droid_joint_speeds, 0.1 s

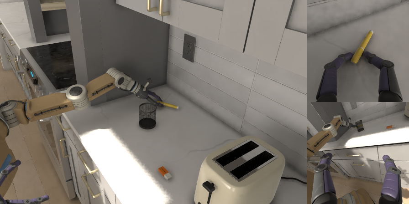R joints 95 50 -56 144 -45 -11 -126, 340 -27 111, 36 90 -26, 82 -43 -37, 126, tips 0 -74 146, 0 74 147. L joints 102 23 69 34 53 -43 -18, 631 671 13, 79 22 -57, 27 -96 0, 28, tips 0 23 147, 0 -21 146. Torso joints 333. Camera 797 -495 741, -15 84 -53, 98 19 3

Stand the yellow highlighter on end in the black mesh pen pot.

[0.00, 0.00, 0.00, 0.00, 0.00, 0.00, 0.00, 0.00, 0.000, 0.000, 0.000, 0.000, 0.000, 0.000, 0.00, 0.00, 0.00, 0.00, 0.00, 0.00, 0.00, 0.86, 0.000, -0.009, 0.000, 0.000, 0.011, 0.000, 0.000]
